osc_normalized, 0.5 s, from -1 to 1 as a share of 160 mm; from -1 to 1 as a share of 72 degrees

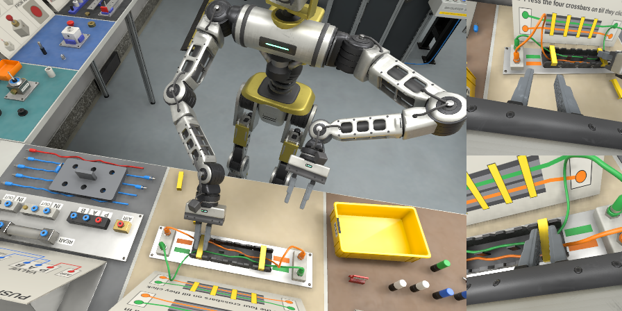R 664 10 51, 74 19 -64, 25 -97 0, 15. L 471 213 151, 82 1 -57, 2 -100 1, 34. Base. Camera 879 194 877, -54 -23 -81, -42 91 2

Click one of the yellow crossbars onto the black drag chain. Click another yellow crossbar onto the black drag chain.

[-0.003, -0.002, -0.006, -0.001, -0.002, -0.001, 0.50, 0.000, 0.001, 0.002, 0.000, 0.000, 0.000, 0.35, 0.000, 0.000, 0.000]
